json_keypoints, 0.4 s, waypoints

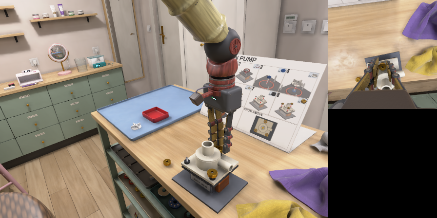R 631 -70 103, 1 0 -100, -14 -99 0, 23. Camera 209 -385 466, 54 73 -42, 77 -63 -11
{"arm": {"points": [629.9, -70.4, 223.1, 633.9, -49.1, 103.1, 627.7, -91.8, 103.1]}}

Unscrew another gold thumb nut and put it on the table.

{"arm": {"points": [629.2, -65.7, 222.5, 621.2, -41.1, 102.4, 638.5, -90.6, 102.6]}}
